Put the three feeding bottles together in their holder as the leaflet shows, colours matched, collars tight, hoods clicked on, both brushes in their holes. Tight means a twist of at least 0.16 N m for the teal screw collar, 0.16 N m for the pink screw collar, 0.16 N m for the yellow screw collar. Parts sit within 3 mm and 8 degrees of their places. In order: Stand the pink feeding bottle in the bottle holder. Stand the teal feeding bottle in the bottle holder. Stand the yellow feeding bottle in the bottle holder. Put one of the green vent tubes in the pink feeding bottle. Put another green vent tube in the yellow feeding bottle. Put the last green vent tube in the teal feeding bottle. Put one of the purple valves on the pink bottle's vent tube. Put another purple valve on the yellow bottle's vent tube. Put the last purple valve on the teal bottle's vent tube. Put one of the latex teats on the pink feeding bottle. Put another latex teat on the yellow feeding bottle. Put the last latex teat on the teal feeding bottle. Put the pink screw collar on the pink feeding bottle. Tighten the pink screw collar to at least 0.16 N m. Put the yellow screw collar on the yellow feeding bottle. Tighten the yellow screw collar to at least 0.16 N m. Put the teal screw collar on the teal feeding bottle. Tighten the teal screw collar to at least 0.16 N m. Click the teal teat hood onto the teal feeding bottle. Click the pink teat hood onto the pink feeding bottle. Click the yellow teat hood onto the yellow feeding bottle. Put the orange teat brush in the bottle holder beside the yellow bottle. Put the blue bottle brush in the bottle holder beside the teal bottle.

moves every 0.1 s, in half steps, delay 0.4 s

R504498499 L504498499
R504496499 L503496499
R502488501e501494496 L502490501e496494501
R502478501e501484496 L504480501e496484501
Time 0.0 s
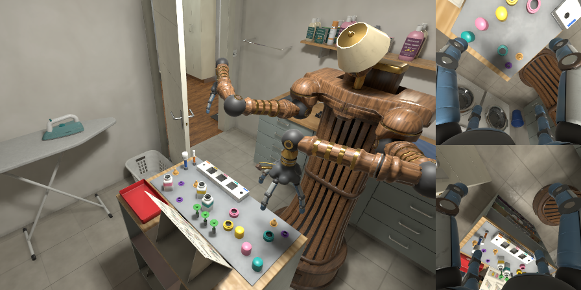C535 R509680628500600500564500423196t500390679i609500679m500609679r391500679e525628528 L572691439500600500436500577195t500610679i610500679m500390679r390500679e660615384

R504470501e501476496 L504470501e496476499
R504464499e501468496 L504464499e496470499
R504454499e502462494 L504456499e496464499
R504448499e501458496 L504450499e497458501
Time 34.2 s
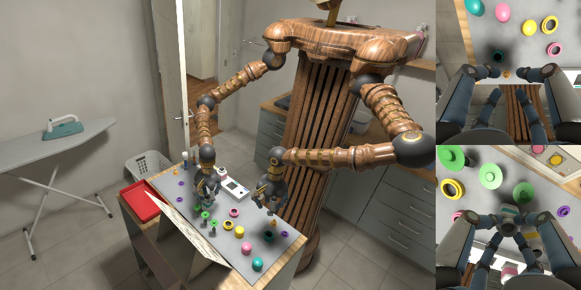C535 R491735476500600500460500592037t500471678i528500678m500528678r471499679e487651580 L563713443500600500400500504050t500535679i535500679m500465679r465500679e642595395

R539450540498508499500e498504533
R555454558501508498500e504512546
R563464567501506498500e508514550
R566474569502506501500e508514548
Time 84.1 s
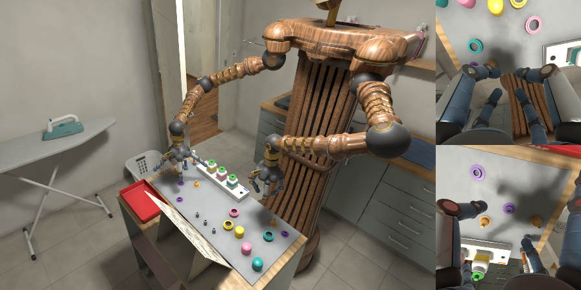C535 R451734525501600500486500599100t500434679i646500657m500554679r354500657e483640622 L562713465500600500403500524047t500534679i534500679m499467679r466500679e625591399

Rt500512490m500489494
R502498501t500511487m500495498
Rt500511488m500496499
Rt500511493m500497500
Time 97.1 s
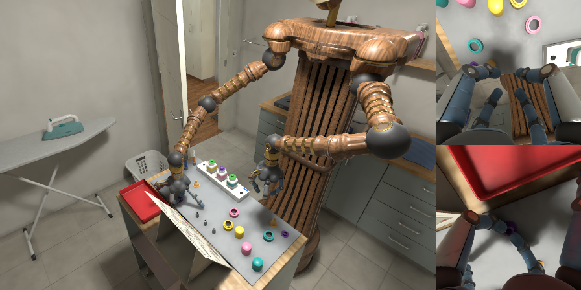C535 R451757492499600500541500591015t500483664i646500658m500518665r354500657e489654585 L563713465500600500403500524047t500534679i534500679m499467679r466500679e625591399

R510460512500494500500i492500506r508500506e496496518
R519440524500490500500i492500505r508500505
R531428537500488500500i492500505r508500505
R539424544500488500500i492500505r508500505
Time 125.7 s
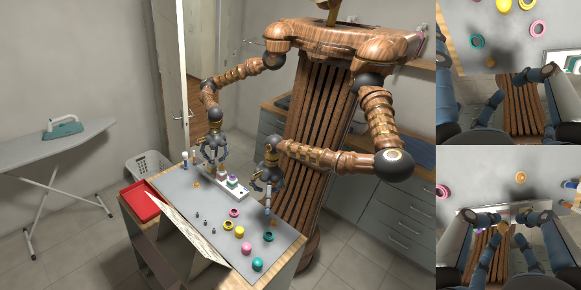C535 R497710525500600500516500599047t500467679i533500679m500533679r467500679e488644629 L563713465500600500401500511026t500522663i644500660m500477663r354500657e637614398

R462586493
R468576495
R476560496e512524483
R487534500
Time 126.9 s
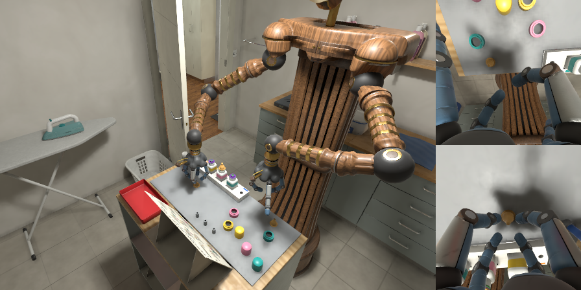C535 R473742521500600500516500599047t500467679i533500679m500533679r467500679e491651622 L563713465500600500401500511026t500522663i644500660m500477663r354500657e637614398

R504526501
R502508501
hold
hold
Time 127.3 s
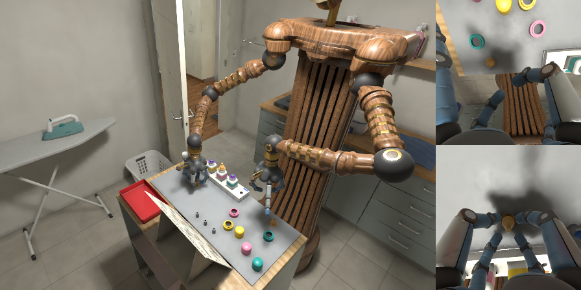C535 R473752521500600500516500599047t500467679i533500679m500533679r467500679e493655620 L562713465500600500401500511026t500522663i644500660m500477663r354500657e637614398

Rt500501501i498500500m500497500r503500500
Rt500507501i492500500m500492500r509500500
Rt500512500i488500500m500487500r513500500
Rt500514499i487500499m500487499r512500499
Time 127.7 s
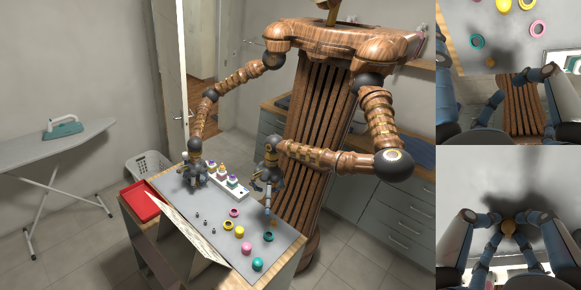C535 R473754521500600500516500599047t500467679i533500679m500533679r467500679e493655620 L563713465500600500401500511026t500522663i644500660m500477663r354500657e637614398

Rt500507499i494500499m500493499
Rt500502499m500497498r504500498
Rt500504497i493499496m500492495r509500495
hold
Rr508500496
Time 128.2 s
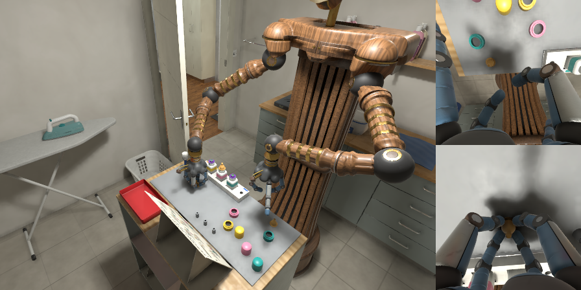C535 R473754521500600500516500599026t500477679i524500680m500523680r477500680e493655620 L562713465500600500401500511026t500522663i644500660m500477663r354500657e637614398

Ri493501497
Rm499494498
hold
hold
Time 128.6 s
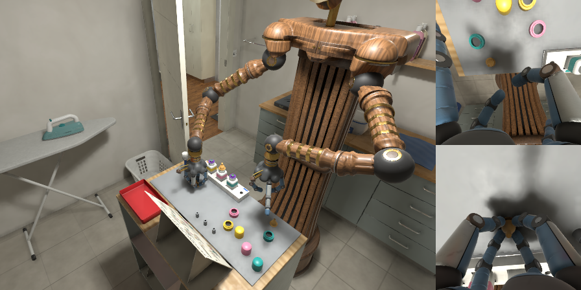C535 R473754521500600500516500599025t500478679i523500679m500522679r478500679e493655620 L563713465500600500401500511026t500522663i644500660m500477663r354500657e637614398

hold
hold
hold
hold
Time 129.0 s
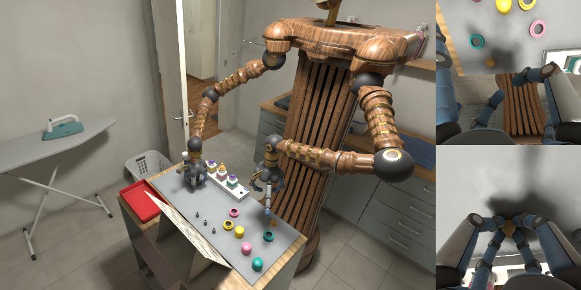C535 R473754521500600500516500599025t500478679i523500679m500522679r478500679e493655620 L563713465500600500401500511026t500522663i644500660m500477663r354500657e637614398

R504498499498500499500
R504494499
R505476504
R507452509e493488512
R516430514e492482523
R524416522e492474529
R528410529e492470533
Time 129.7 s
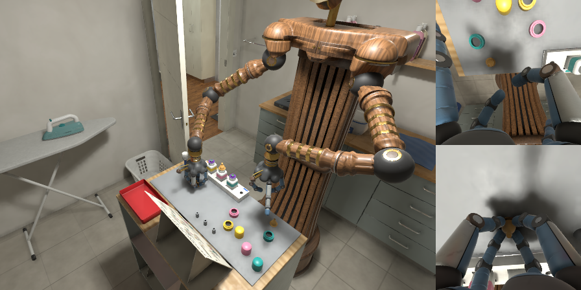C535 R474753521500600499516501599025t500478679i523500679m500522680r478500679e493655621 L562713465500600500401500511026t500522663i644500660m500477663r354500657e637614398

R533414533e494470534
R540428542i492500496m499493496r507499497e500476540
R549444552e511482546
R557458559e519488554
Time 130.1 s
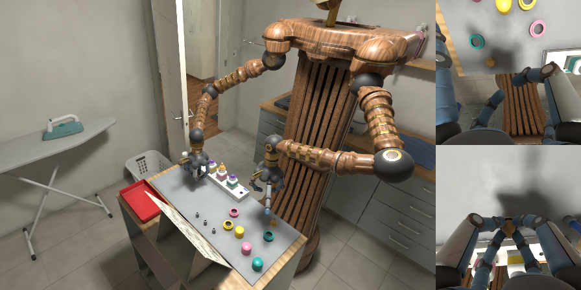C535 R476740524500600499516501599025t500478679i523500679m500522680r478500679e492651627 L562713465500600500401500511026t500522663i644500660m500477663r354500657e637614398

R562470565e524490556
R553488553e524494545
R538504537e518500526
R521512518
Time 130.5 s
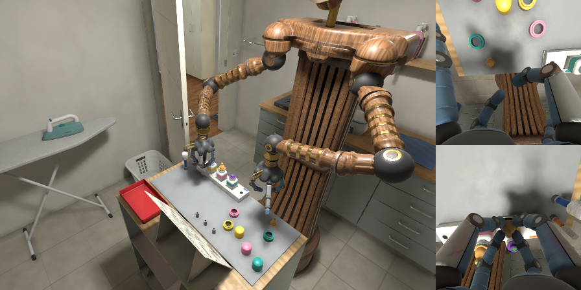C535 R485724533499600499516501599025t500478679i523500679m500522679r478500680e493646638 L562713465500600500401500511026t500522663i644500660m500477663r354500657e637614398

R506512506
R502506501
hold
hold
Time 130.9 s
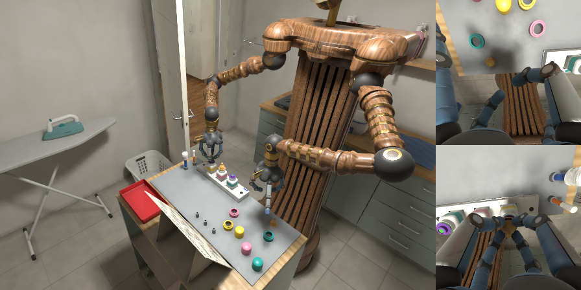C535 R495721544499600499516501599025t500477679i523500679m500522679r478499680e499644649 L563713465500600500401500511026t500522663i644500660m500477663r354500657e637614398

R504498501t500505498m500494498
R504500501
R503504499
R503506499
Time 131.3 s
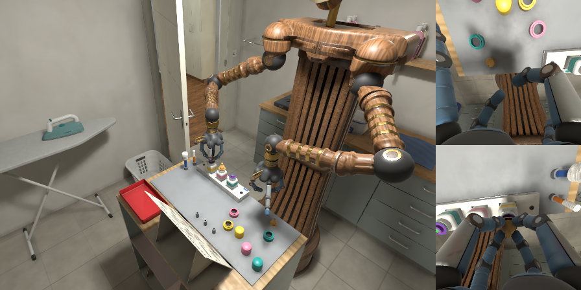C535 R496722545500600499516501599025t500477679i523500679m500522679r478499680e500645650 L562713465500600500401500511026t500522663i644500660m500477663r354500657e637614398

R502506501
R502506501
R503506499
R503506499
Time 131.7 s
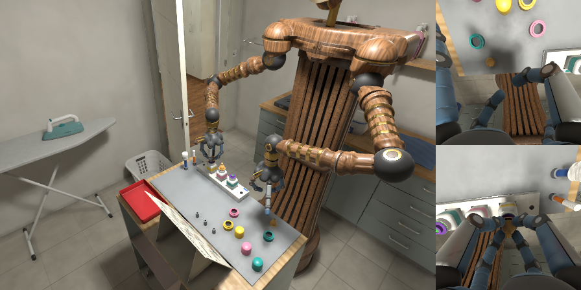C535 R496723545500600499516501599025t500478679i523500679m500522679r478500680e500645650 L563713465500600500401500511026t500522663i644500660m500477663r354500657e637614398

R502508501
R502508501
R504506501
R502498501
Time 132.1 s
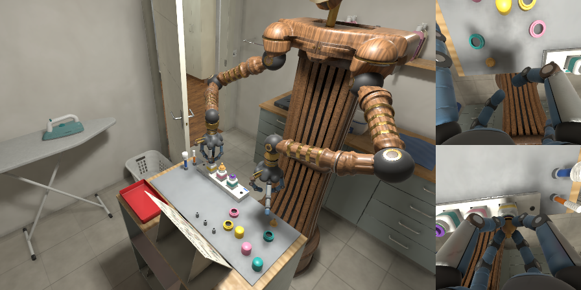C535 R496725545500600499516501599025t500478679i523500679m500522679r478500680e500645649 L562713465500600500401500511026t500522663i644500660m500477663r354500657e637614398

hold
hold
hold
hold
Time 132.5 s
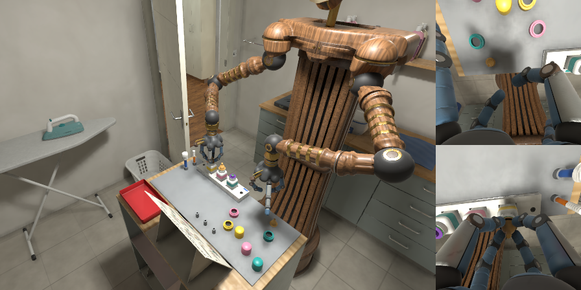C535 R496726545500600499516501599025t500478679i523500679m500522679r478500680e500646649 L563713465500600500401500511026t500522663i644500660m500477663r354500657e637614398

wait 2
Lt500505504i501500499m500496504r502500502
Lt500525515i492500506m500479513r511500509
Lt500553520i482500512m500444520r524500516
Lt500567513i473500515m500424513r531500518
Lt500556502m500439503r526500513
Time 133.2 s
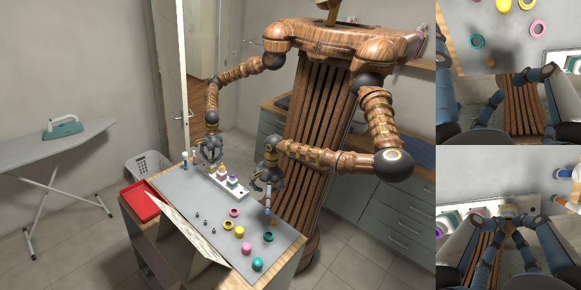C535 R495726545500600499516501599025t500478679i523500679m500522680r478500680e500646649 L562713465500600500401500511027t500523663i644500660m500476663r354500658e637614398

Lt500537496m500463496
Lt500518496i494500502m500485496
Lt500509497i496500501
Lt500503499
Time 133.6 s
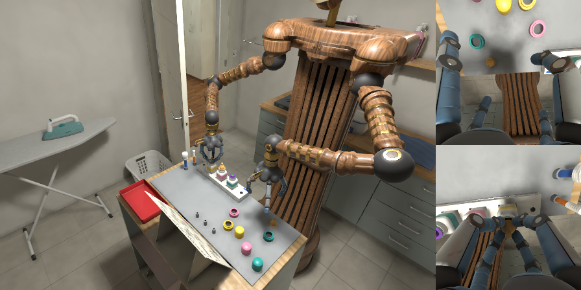C535 R495726545500600499516501599025t500478679i523500679m500522680r478500680e500646649 L562713465500600500401500511167t500592683i616500677m500405683r384500676e637614398

Rt500505497i493500497r508501496
R504498499t500503498i496500498m500496498r505500498 L504502499t500489500i495500500m500504500r505500500
Rt500501500i499500500m500499500r501500500 L508510496t500487500i490500500m500510500r511500500
Rt500499500i501500500m500501500r499499500 L513518492t500489500i488500500m500512500r512500500
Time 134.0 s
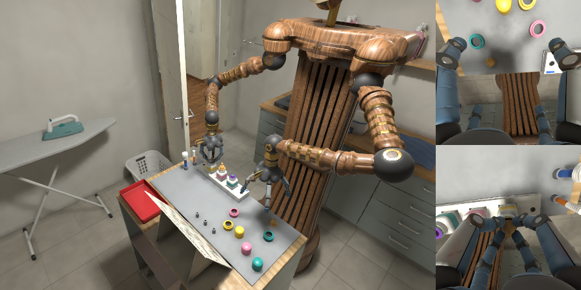C535 R495726545500600499516501599025t500478679i523500679m500522680r478500680e500646649 L562713465500600500401500511195t500610679i610500679m500391679r390500679e637614398

Rt500498500i501500500m500502500r498500500 L517526489t500492500i488500500m500511500r512500500
R504490499502496501500t500498500i502500500m500502500r498500500 L520530486i488500500m500511500r512500500
R504468499502484501500t500497500i503500500m500503500r497500500 L520530486t500495500i488500500m500511500r512500500
R493450502500474500500t500493500i507500500m500507500r492500500 L518530485t500495500i488500500m500511500r512500500
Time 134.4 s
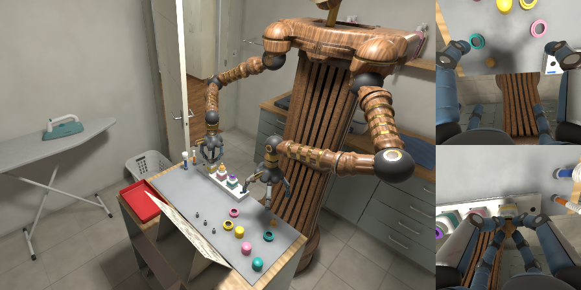C535 R496726545500600499516501599026t500477679i524500679m500523680r477500680e500646649 L563715465500600500401500511182t500600679i602500679m500398679r398500679e638614398

R468444505500472500500t500489499i512500499m500512499r488500499 L519530488t500493500i488500500m500511500r512500500
R444448507500472500500t500485500i516500500m500515499r485500499e472450501 L519530488t500492500i488500500m500511500r512500500
R430462506500472500500i512500500m500513500r488500499 L517530487t500492500i488500500m500511500r512500500
R423480508500472500500m500508500 L519530488t500492500i488500500m500511500r512500500
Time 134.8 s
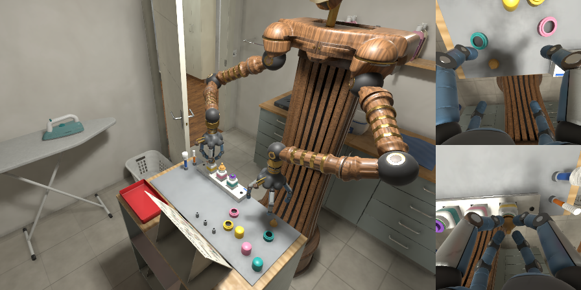C535 R495720545500600500505500600034t500473679i527500679m500526680r474500680e496640649 L567722461500600500401500511158t500591679i585500679m500413679r414500679e643618398

R420494509500470500500t500498500 L517530487t500491500i488500500m500512500r512500500
R426500509500472500500 L519530488t500491500i488500500m500512500r512500500
R440502508499472502500 L519530488t500490500i488500500m500512500r512500500
R457502506499476502500 L519530488t500490500i488500500m500512500r512500500
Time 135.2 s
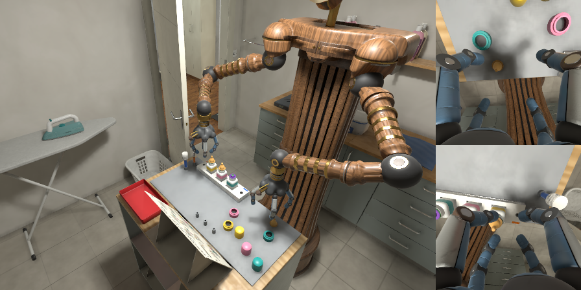C535 R480712547500600500483500599064t500458679i542500679m500541679r459500679e491629650 L571729458500600500401500511135t500581679i571500679m500426679r429500679e647620398

R482500504e496500494 L519530488t500488500i488500500m500512500r512500500
R498498499499498502500 L519528488t500488500i488500500m500513500r512500500
L517522489t500488500i488500500m500513500r512500500
L512516491t500487500i488500500m500513500r512500500
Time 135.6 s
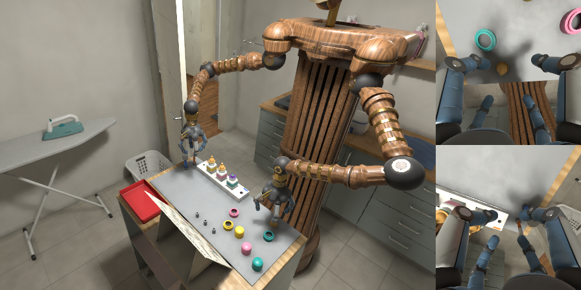C535 R467713548500600500464500593065t500458679i542500679m500542679r458500679e488624649 L574736456500600500401500511112t500571679i559500679m500439679r441500679e650622398

R502498501500500500500 Lt500487500i488500500m500513500r512500500
Lt500487500i494500500m500512500r506500500
L502498501t500487500i494500500m500506500r506500500
Lt500487500i496500500m500504500r504500500
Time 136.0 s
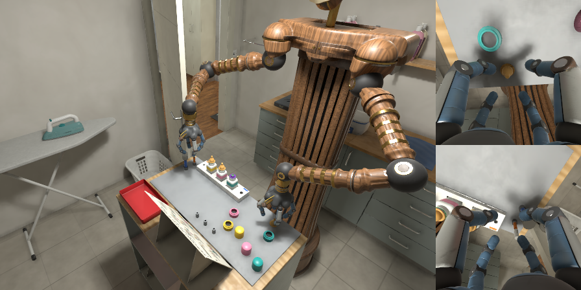C535 R465713548499600500462500592065t500458679i542500679m500542679r458500679e488624649 L577742453500600500401500511078t500554679i543500679m500456679r457500679e653625399

Lt500497499i493500498m500506498r507500498
L504504499t500498500i498500500m500501500r502500500
L503526499t500498500
L501548498m500498500
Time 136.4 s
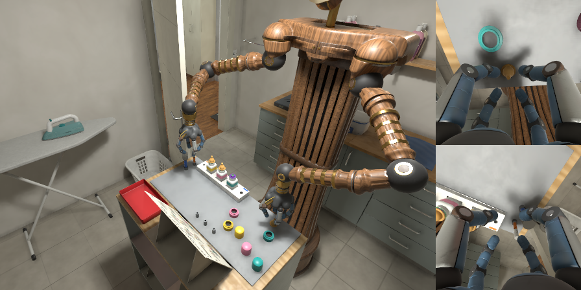C535 R465713548500600500461500592065t500458679i542500679m500542679r458500679e488624649 L577742453500600500401500511054t500539679i535500679m500466679r465500679e653625399

L500552500
L502544501
L504524501497500501500
hold
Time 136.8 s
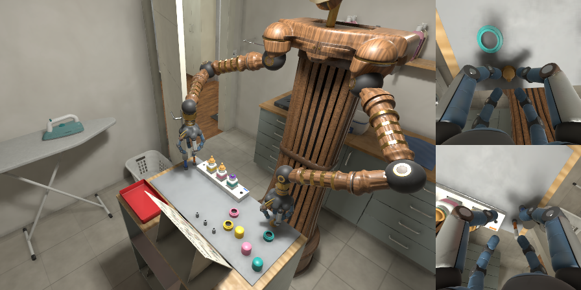C535 R465713548500600500462500592065t500458679i542500679m500542679r458500679e488624649 L577746453500600500401500511047t500534679i532500679m500468679r468500679e653626399

hold
L502500501
L502500501t500496500i497500500m500502501r503500500
Lt500491500i491500500m500508501r509500500
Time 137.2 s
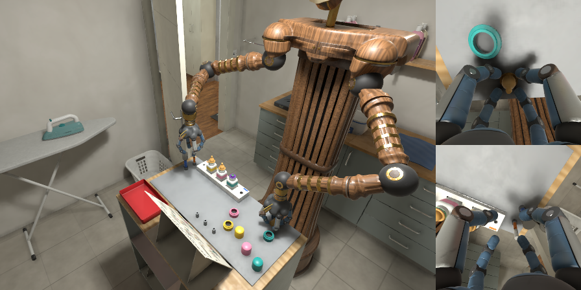C535 R465713548500600500462500592065t500458679i542500679m500542679r458500679e488624649 L577754453500600500401500511046t500533679i533500679m500467679r467500679e652632402

Lt500487500i487500500m500512500r513500500
Lt500489499i488500499m500513499r512500499
Lt500496498i494500497m500506497r506500497
Lt500496497i493500496m500507496r507500496
Li494500496
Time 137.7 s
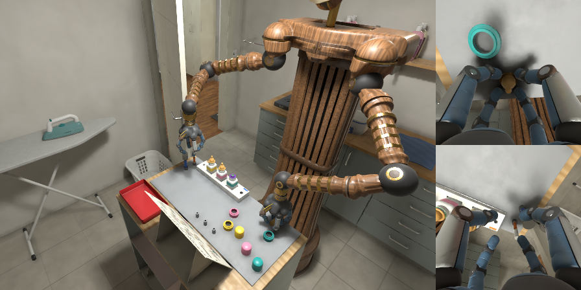C535 R465713548500600500462500592065t500458679i542500679m500542679r458500679e488624649 L577754453500600499401500511041t500529679i530500679m500469680r470500679e652632402

Lr506500497
hold
hold
hold
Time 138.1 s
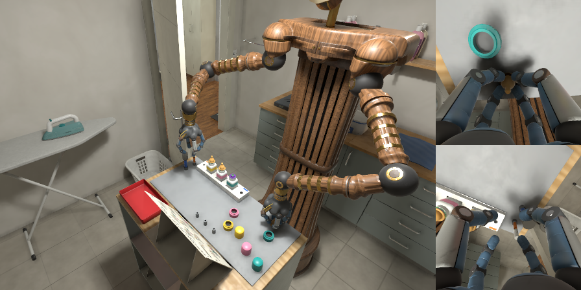C535 R465713548500600500462500592065t500458679i542500679m500542679r458500679e488624649 L577754453500600499401500511026t500522679i522500679m500477679r477500679e652632402

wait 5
L502494501502500501500
L495472509
L486450521
L472438537
L458434551
L452434557
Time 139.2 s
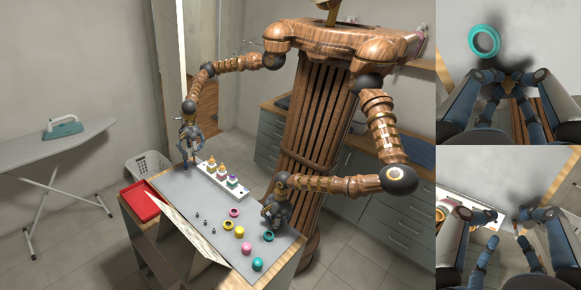C535 R465713548500600500462500592065t500458679i542500679m500542679r458500679e488624649 L577754453500600500401500511025t500522678i522500679m500477679r477500679e652632402

L451436559
L450444563
R504498499 L448452566
L445466569
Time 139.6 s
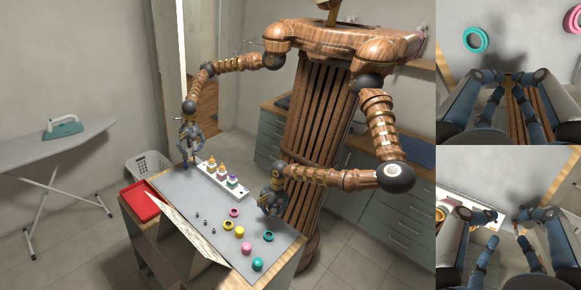C535 R465713548500600500462500592065t500458679i542500679m500542679r458500679e488624649 L569739462500600500401500511025t500522678i522500679m500477679r477500679e642627401

L442478572e417520540
L439486576
L439488576
L439484576
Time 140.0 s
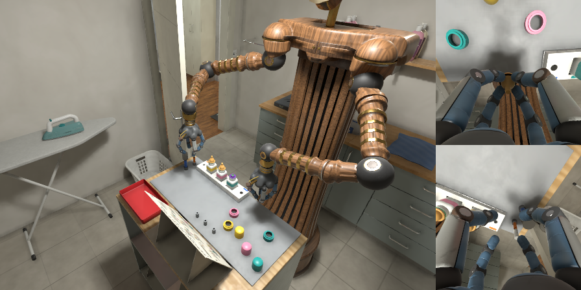C535 R465713548500600500462500592065t500458679i542500679m500542679r458500679e488624649 L557727477500600500401500511025t500522678i522500679m500477679r477500679e625627406

L439480576
L439476574
L443476569
L455490554
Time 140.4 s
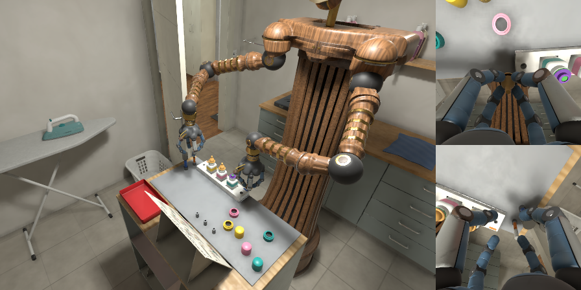C535 R465713548500600500462500592065t500458679i542500679m500542679r458500679e488623649 L545725491500600500401500511025t500522678i522500679m500477679r477500679e610630414

L472506537
L488512517
L499510504
hold
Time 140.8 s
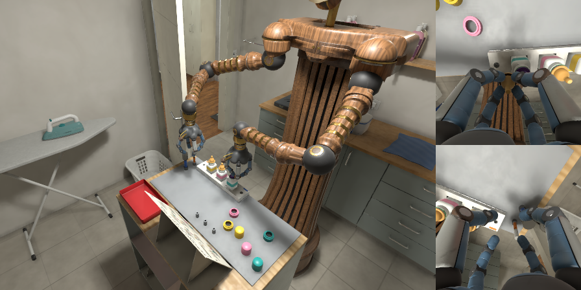C535 R465713548500600500462500592065t500458679i542500679m500542679r458500679e488623649 L530720507501600500401501511025t500522678i522500679m500477679r477500679e593631426

hold
hold
hold
L503500499
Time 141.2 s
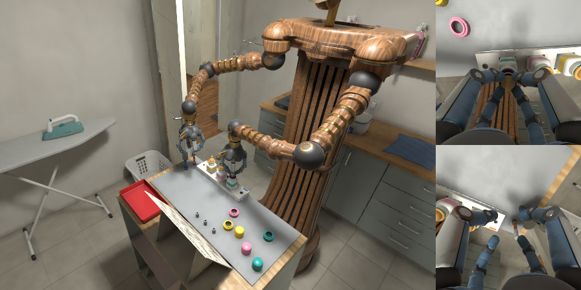C535 R465713548500600500462500592065t500458679i542500679m500542679r458500679e488623648 L526722512500600500401500511025t500522678i522500679m500477679r477500679e588632431

L503504499
L503506499
L504506499
L504506499r506501497
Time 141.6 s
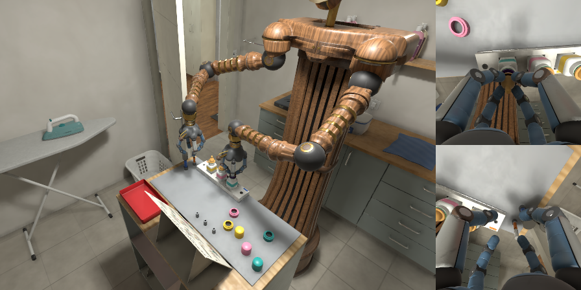C535 R465713548500600500462500592065t500458679i542500679m500542679r458500679e488623649 L526722512500600500401500511025t500522678i522500679m500477679r477500679e588632431

L504508499
L503508499
L503508499
L503508499
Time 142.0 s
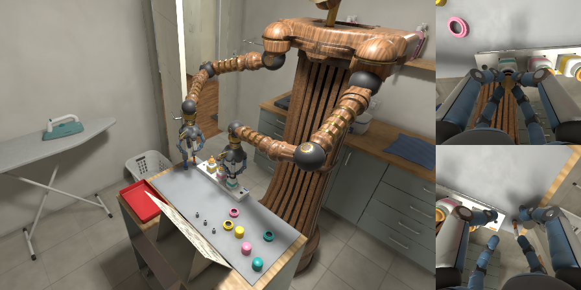C535 R465713548500600500462500592065t500458679i542500679m500542679r458500679e488624649 L526724512500600500401500511025t500522678i522500679m500477679r477500679e589632431

L503506499
L503504499
L503506499
L503498499
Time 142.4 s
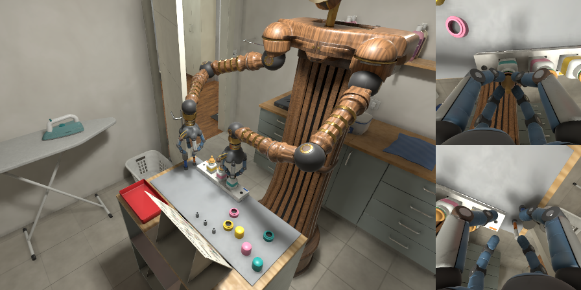C535 R465713548500600500462500592065t500458679i542500679m500542679r458500679e488624649 L526726512500600500401500511025t500522678i522500679m500477679r477500679e589633431

hold
hold
hold
hold
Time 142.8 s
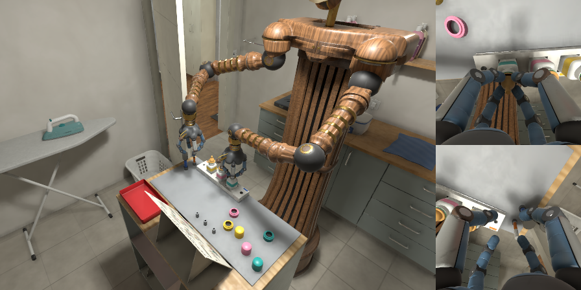C535 R465713548500600500462500592065t500458679i542500679m500542679r458500679e488623648 L526727512500600500401500511025t500522678i522500678m500477679r477500679e589634432

hold
Lt500497499i497500499m501504498r504501498
Lt500499500i499500500m500501500r501500500
L504498499t500501500i501500500m500499500r499500500
Lt500501500i501500500m500499500r499500500
Lt500502499i502500499m500498499r498500499
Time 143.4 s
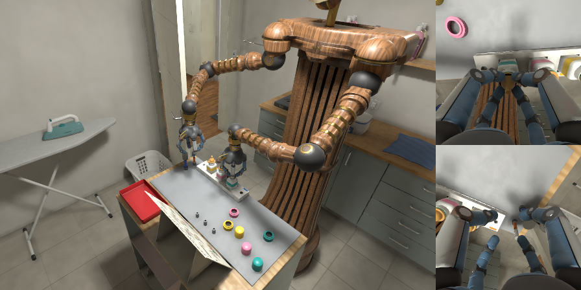C535 R465713548500600500462500592065t500458679i542500679m500542679r458500679e488623649 L526726512500600500401500511028t500523679i523500679m500476679r476500679e589634431

Lt500503500i503500500m500497500r497500500
Lt500507500i506500500m500494500r494500500
Lt500512500i512500500m500489500r489500500
Lt500515500i516500500m500485500r485500500
Lt500512500r487500500
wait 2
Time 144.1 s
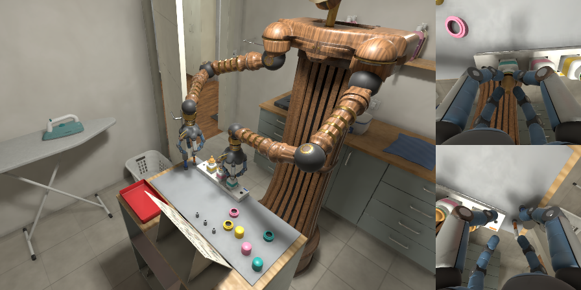C535 R465713548500600500462500592065t500458679i542500679m500542679r458500679e488623649 L526726512500600500401500511041t500530679i529500678m500470678r470500679e589634431

hold
hold
L504492501
L505470498
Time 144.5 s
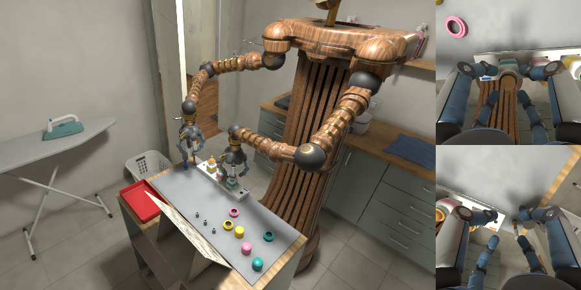C535 R465713548500600500462500592065t500458679i542500679m500542679r458500679e488623649 L526726512500600500401500511064t500542679i542500679m500458679r458500679e589634431

R506500496 L513450488
R522508476 L538454465
R538520454 L562470442
R554528434 L573482429
R559534426e484542433 L574488425
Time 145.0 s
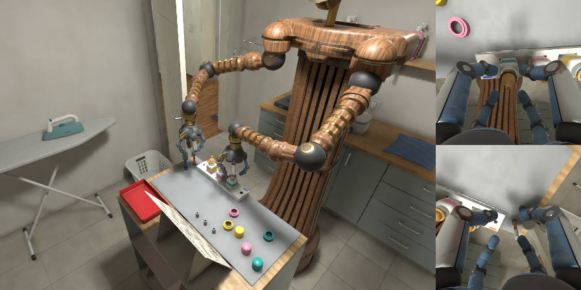C535 R465713548500600500462500592065t500458679i542500679m500542679r458500679e488624648 L527720511500600500401500511065t500542679i542500679m500458679r458500679e590631429

R562536423e488548428 L572492426
R562532424e489542424 L573496429
R562526423e491538420 L572496430499500497500
R565520420e492536416 L572496430
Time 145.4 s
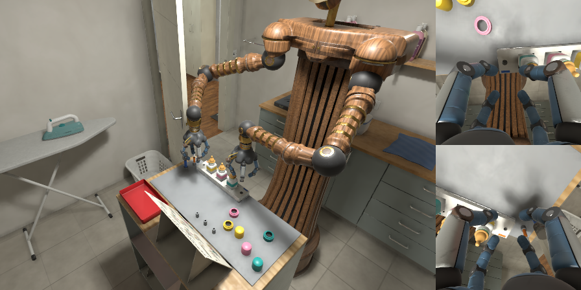C535 R474718537500600500462500592065t500458679i542500679m500542679r458500679e485628641 L539716499499600500401499511065t500542679i542500679m500458679r458500679e600627419

R566514418e493532413 L573498429
R568508418e496528411 L573498427
R566508418e501528409 L573498427
R564510419e506526408 L573498429
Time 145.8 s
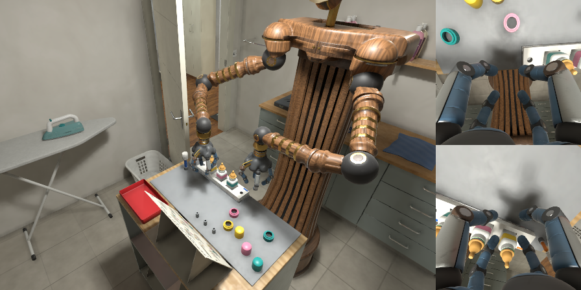C535 R487725520500600501462500592065t500458679i542500679m500542679r458500679e483637624 L555715482499600500401499511065t500542679i542500679m500458679r458500679e620624407

R563518421e510528408 L570496430
R562526423e516528408 L573494429
R562534423e522530410 L572492430
R561540424e528528412 L567492433
